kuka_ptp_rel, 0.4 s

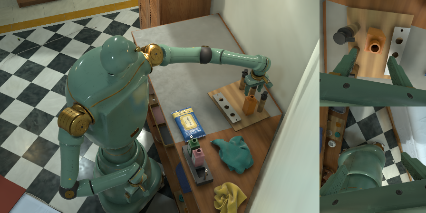R joints 19 36 -53 117 70 -115 96, 301 -170 764, 0 0 -100, 0 -100 0, 110. L joints 50 58 -21 68 106 -132 8, 475 569 977, 0 0 -100, -53 -85 0, 64. Torso joints 353. Base. Camera 873 -654 2423, -39 46 -79, 77 63 -2

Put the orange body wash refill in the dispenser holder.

R: PTP_REL {A1 0.02, A2 -0.06, A3 -0.01, A4 -0.13, A5 -0.02, A6 0.04, A7 -0.07}
L: PTP_REL {A1 -3.31, A2 -1.40, A3 1.93, A4 -0.89, A5 -4.12, A6 4.26, A7 -3.10}
